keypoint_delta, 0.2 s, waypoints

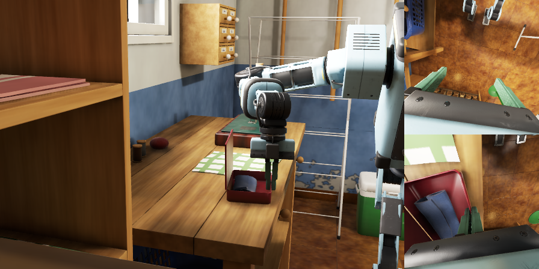R 186 380 1058, -1 99 -12, 99 -1 -16, 3. L 589 145 850, 0 100 0, 96 0 -29, 110. Camera 405, 0 23 97, 100 -1 0

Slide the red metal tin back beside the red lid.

R500501501505501500496501501 L500500500
